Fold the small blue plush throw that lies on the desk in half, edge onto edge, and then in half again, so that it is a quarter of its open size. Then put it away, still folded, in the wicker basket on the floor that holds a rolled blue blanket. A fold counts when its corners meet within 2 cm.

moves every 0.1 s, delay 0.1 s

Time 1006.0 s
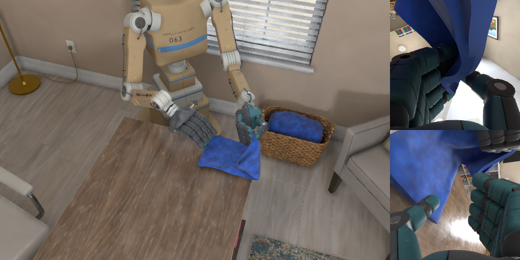C547 R513818527574540446516412456053t500459681i543538684m514538684r486538684l457538684e419827621 L562792509499485401597474503001t500517681i543490684m514490684r486490684l457490684e550804658

L493494503504502500500t500486495i500507498m500507498r500507498
L493494502504502500500
L494494501505502500500
L496495502505501499500
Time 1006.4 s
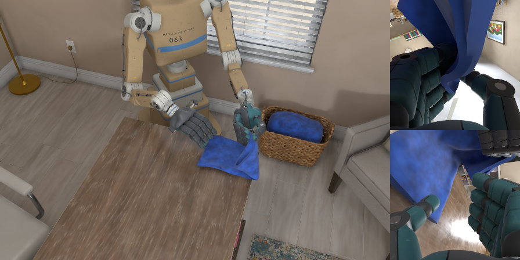C547 R513818527574540446516411456053t500459681i543538684m514538684r486538684l457538684e419828621 L559792508496491400597474498001t500517681i543490684m514490684r486490684l457490684e550801656

L497495502505500499500t500485494i500507497m500507497r500507497l500507497
L498495502505499500500t500486494
L499495503t500485494
L499496505501499500500t500486494
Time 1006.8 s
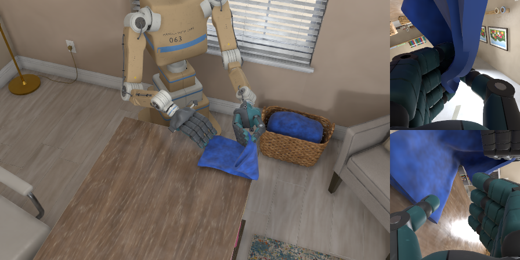C547 R513818527574540446516411456053t500459681i543538684m514538684r486538684l457538684e419827621 L558791506496498400596473497001t500517681i543490684m514490684r486490684l457490684e550799655

hold
hold
hold
hold
hold
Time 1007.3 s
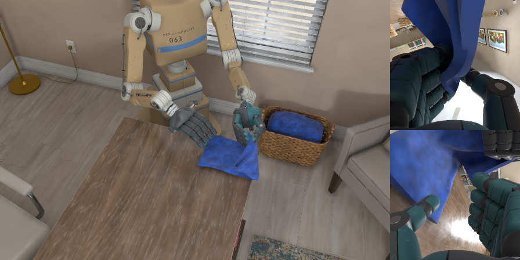C547 R513818527574540446516412456053t500459681i543538684m514538684r486538684l457538684e419828621 L559792506497499400596473497001t500517681i543490684m514490684r486490684l457490684e550800655

hold
R499498499503501498500 L498495507501502498500
R497497496505502495500 L497495509503504496500
R497496495506503494500 L497495510503504495500t500485494
R496497495507503494500 L496495510503505495500t500486494
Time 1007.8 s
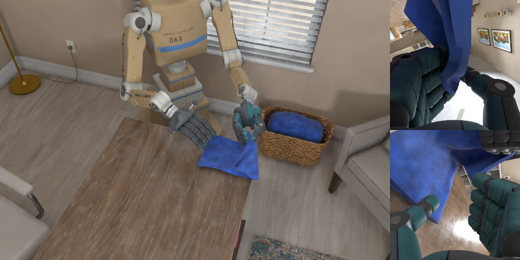C547 R512818525575539447510414450053t500459681i543538684m514538684r486538684l457538684e418826620 L558791508493502400595469492001t500517681i543490684m514490684r486490684l457490684e551801656

R496496495506503495500 L496495510503505495500
R496497495506503495500 L497495510503505495500t500485494
R497496496506502494500 L497497509503505494500t500486494
R497497495506502494500 L496497509502505494500t500485494
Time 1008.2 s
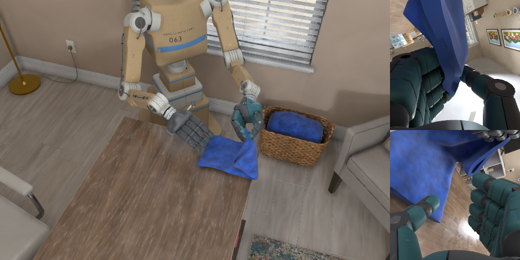C547 R510817522576538448500419442053t500459681i543538684m514538684r486538684l457538684e416825619 L557791511486508401591461484001t500517681i543490684m514490684r486490684l457490684e554802657

R497497495507503495500 L495498509502506494500t500486494
R497496495507503495500 L496498509502506494500
R497496495506503495500 L497497509502506494500t500485494
R497497496506502494500 L496498509502506494500t500486495
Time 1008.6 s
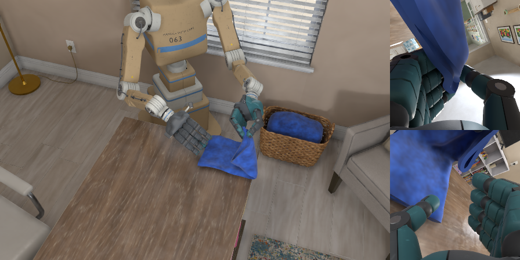C547 R509817519577537448491426434053t500459681i543538684m514538684r486538684l457538684e415823617 L555791513479513403585454475001t500517681i543490684m514490684r486490684l457490684e556802658

R497497496506502494500 L496497509502506494500t500485494
R497497495506503495500 L496498508502506494500t500487495
R497497495507503495500 L496498508502506493500t500485494
R497497496506502495500 L496499508501506493500t500487495
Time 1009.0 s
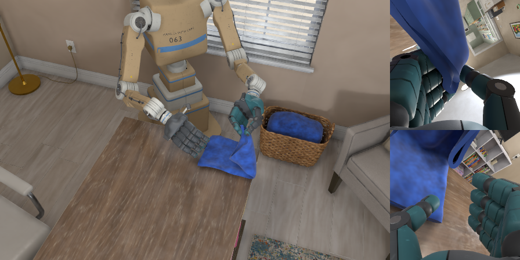C547 R508816516578536449483434427053t500459681i543538684m514538684r486538684l457538684e413821615 L553791516472518406578447467001t500517681i543490684m514490684r486490684l457490684e558801658

R497497496506502495500 L495499509501506493500
R498496495506502495500 L495499509501506493500
R498496495506502495500 L495499508501506493500
R498497497505502496500 L496499507501506494500
